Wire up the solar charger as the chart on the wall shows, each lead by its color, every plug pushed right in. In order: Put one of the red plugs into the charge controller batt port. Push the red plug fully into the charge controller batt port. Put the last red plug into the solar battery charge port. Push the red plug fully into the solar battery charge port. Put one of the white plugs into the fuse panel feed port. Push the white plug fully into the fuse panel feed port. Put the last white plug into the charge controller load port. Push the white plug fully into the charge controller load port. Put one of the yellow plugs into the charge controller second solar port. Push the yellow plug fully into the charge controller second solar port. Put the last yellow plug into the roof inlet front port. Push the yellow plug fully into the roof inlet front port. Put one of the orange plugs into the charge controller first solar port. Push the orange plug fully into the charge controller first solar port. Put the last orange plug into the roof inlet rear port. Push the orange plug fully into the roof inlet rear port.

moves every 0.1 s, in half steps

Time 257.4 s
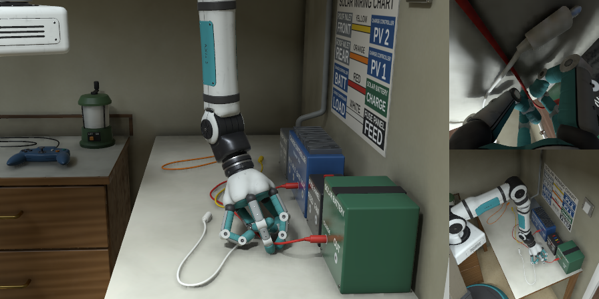C516 R520610475535582454549442435028t500528600i526492608m511515646r489516647l475492609e483458503

hold
Rm505507500r495507500
hold
hold
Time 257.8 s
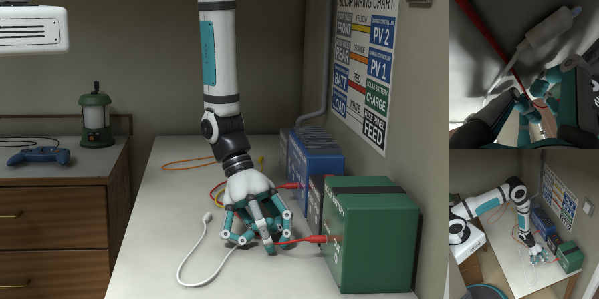C516 R520610475535582454549442435040t500528600i526492608m516522646r483523647l475492609e483458503

hold
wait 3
R501492498
R504480493
R507464488
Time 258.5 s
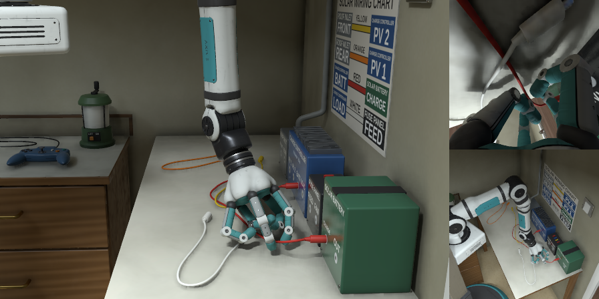C516 R520607474535582454549442435040t500528600i526492608m516522646r483523647l475492609e483457502

R510450484
R511444482
R509448483501500502500
R507460488
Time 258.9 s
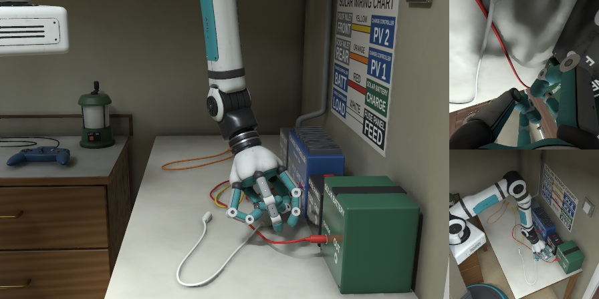C516 R523597471534582454549443434040t500528600i526492608m516522646r483523647l475492609e480447499

R503474491
R503486495
hold
hold
hold
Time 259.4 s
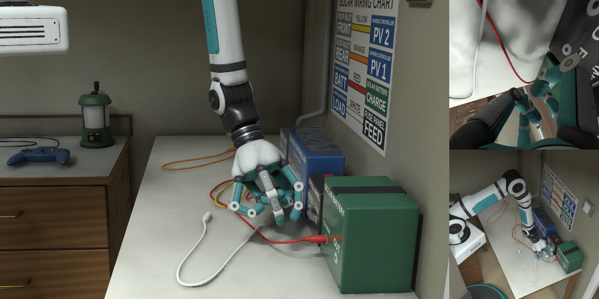C516 R524594470534582454549443434040t500528600i526492608m516522646r483523647l475492609e479444498

R496510507502508499500
R493524517501518498500
R492542528499528498500
R489552533500532500500
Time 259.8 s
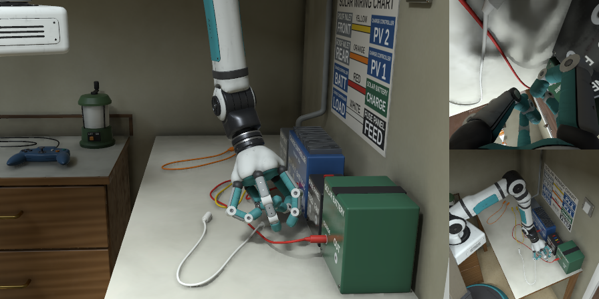C516 R523599473529582450540443429040t500528600i526492608m516522646r483523647l475492609e481449502

R488550529500528500500
R491542517500520500500
R494530508500510500500
R498520501
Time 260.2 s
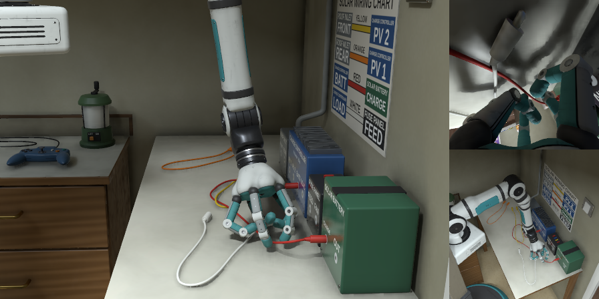C516 R521609478521582446529443423040t500528600i526492608m516522646r483523647l475492609e482459507

hold
hold
R498498501
hold
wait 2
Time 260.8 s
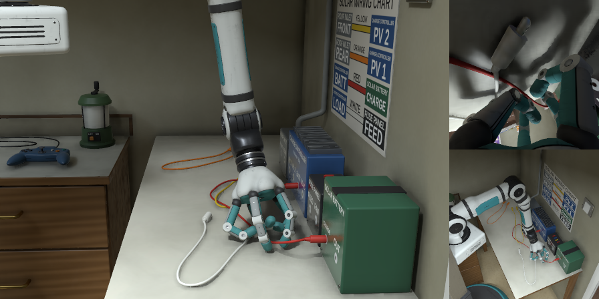C516 R521610478521582447529443423040t500528600i526492608m516522646r483523647l475492609e483460507

Rm495493501r505493501
hold
Rm495493500r505493499
hold
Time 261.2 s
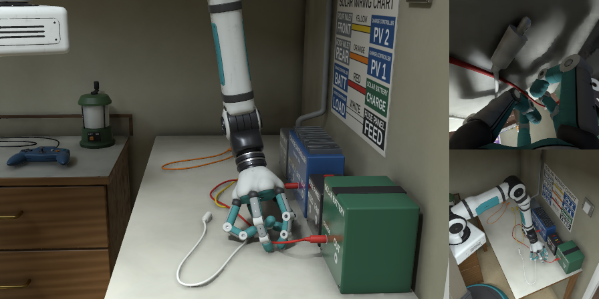C516 R521610478521582447529443423031t500528600i526492608m512517648r487517647l475492609e483460507

Rm497496498
Rm497495498
Rm497495497r501499500
Rm497495497
Rm498495497
Rm500497499
Rm502499501
Rm504501502
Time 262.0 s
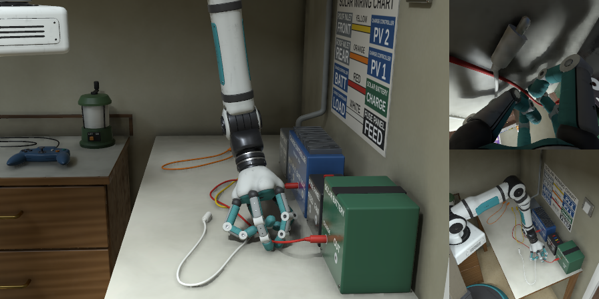C516 R521610478521582446529443423025t500528600i526492608m509513645r489515647l475492609e483460507

Rm506506500r495507500
hold
Rm505507499r495507500
Rm505508500
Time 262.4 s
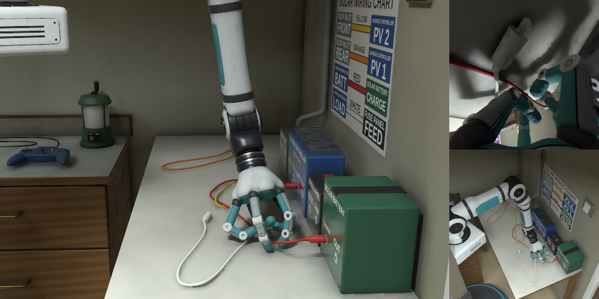C516 R521610478521582447529443423037t500528600i526492608m515519645r484522646l475492609e483460507

Rm503506501
Rm501503502
hold
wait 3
R501490496
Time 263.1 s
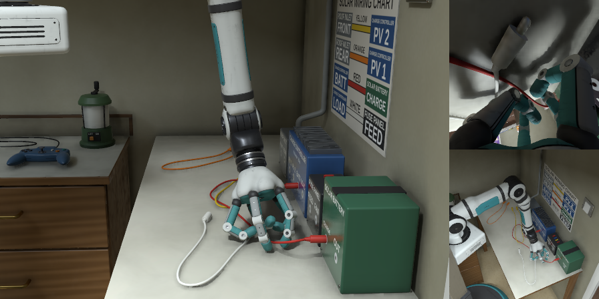C516 R521610478521582447529443423041t500528600i526492608m517523647r484523647l475492609e483460507

R502480491
R504464486
R505450482
R506444479
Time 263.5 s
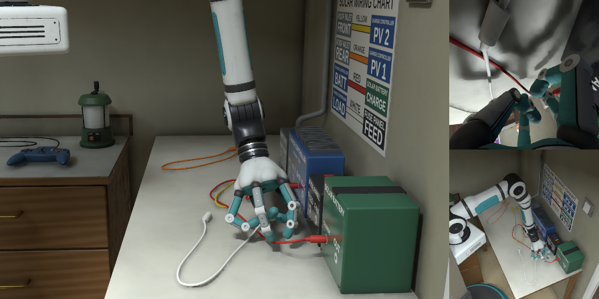C516 R522603475521582447529443423041t500528600i526492608m517523647r484523646l475492609e482454505

R504446480
R504458484
R503472489
hold
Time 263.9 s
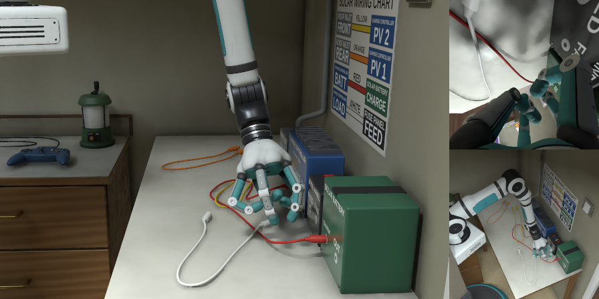C516 R523595472521582447529443423041t500528600i526492608m517523647r483523647l475492609e480446502

hold
hold
hold
R496510507500502500500
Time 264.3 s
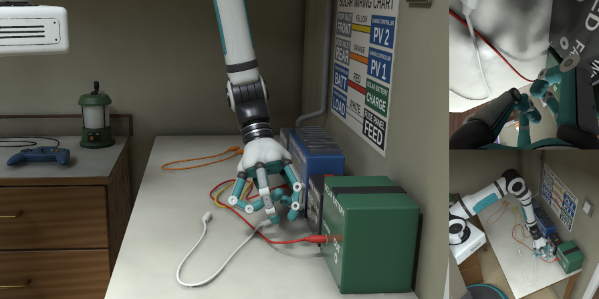C516 R523594472521582447529443423041t500528600i526492608m517523647r483523647l475492609e479446502

R493526517500504500500
R488542529500508500500
R485552534500508500500
R490552528500506500500
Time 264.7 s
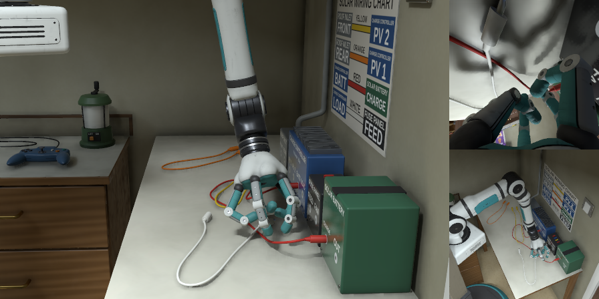C516 R521604478518582445525443422041t500528600i526492608m517523647r483523647l475492609e481454507

R493542519500504500500
R496528507
R496518501
R498508499
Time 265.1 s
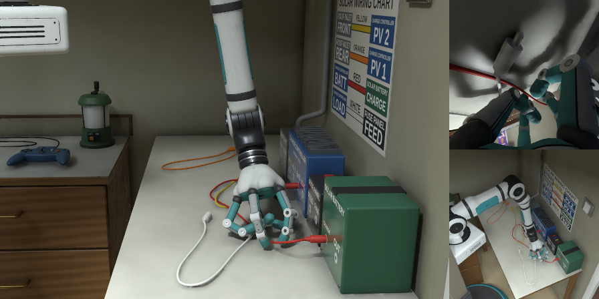C516 R520610480517582445524443422041t500528600i526492608m517523647r483523647l475492609e482461509

hold
hold
Rm495493501r505493501
hold
Rm495492499r505493500
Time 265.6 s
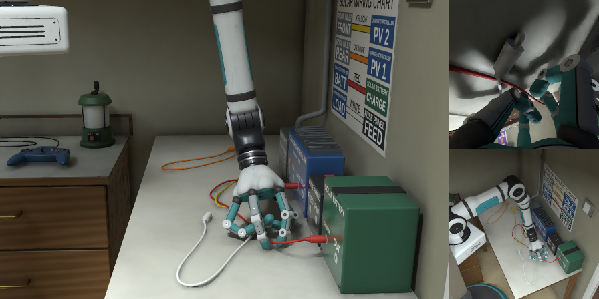C516 R520610480517582445524443422032t500528600i526492608m513518648r487518648l475492609e482461509

Rr503496499
Rr502497499
Rm498497499r502496498
Rm498497499r502495497
Rm498497499r502495497
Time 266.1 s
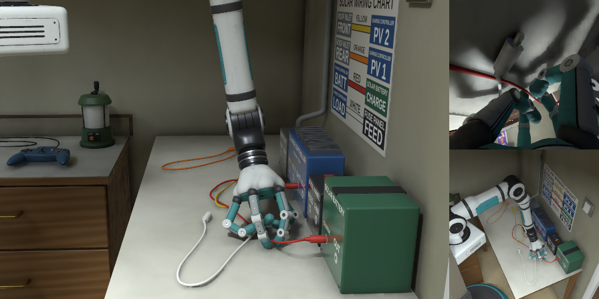C516 R520610480517582445524443422026t500528600i526492608m510514646r490513646l475492609e482461509

Rm498497499
Rr500499500
Rm500498500r499501502
Rm501499500r498504503
Rm505506500r495507500
hold
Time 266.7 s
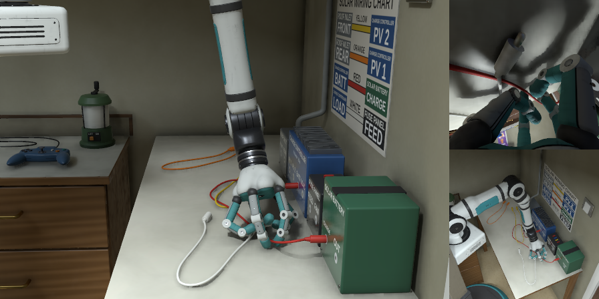C516 R520610480517582445524443422030t500528600i526492608m512516646r488516646l475492609e482461509

Rm505507499r495506499
Rm505507500r495507500
Rm503504500r497505501
hold
